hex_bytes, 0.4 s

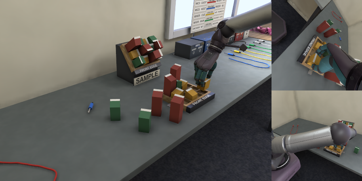R 305 422 895, 1 98 19, -74 14 -66, 33, tips 14 23 124, 23 71 125, 6 71 125, -10 42 56, -22 42 51. Base. Camera 502, 0 46 89, 100 0 0

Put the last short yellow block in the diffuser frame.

7FF816804800800800CEB800800800800800800800800800800800800800800800800800800
